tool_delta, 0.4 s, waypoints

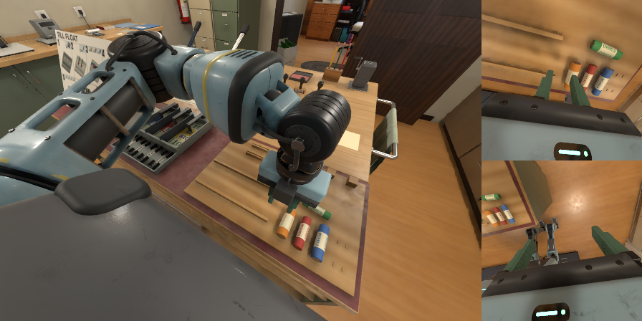R 350 146 -59, 0 100 0, 85 0 -52, 110. L 91 331 167, 0 100 1, 86 0 -52, 33. Base. Head 32 49. Camera 404, 0 75 66, 100 0 0

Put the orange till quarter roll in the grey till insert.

R500500500 L486529520500500500500 E499500
